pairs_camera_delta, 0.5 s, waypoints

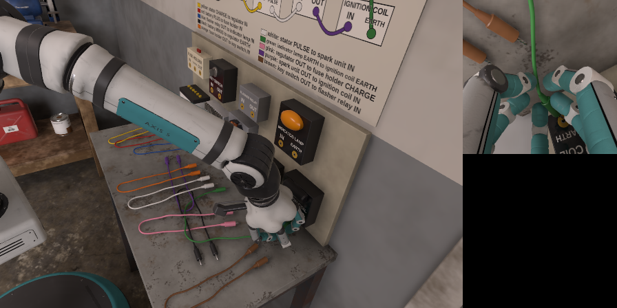R 105 167 638, 31 62 72, 78 -60 18, 23, tips 0 -19 146, 18 -6 146, 11 16 146, -12 16 147, -18 -6 147. Base. Camera 553, 5 -80 -59

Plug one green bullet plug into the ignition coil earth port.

grip=-15 index index_x=+0 index_y=+0 index_z=+0 middle middle_x=-7 middle_y=-1 middle_z=-2 ring ring_x=+7 ring_y=-2 ring_z=-3 little little_x=+0 little_y=+0 little_z=+0
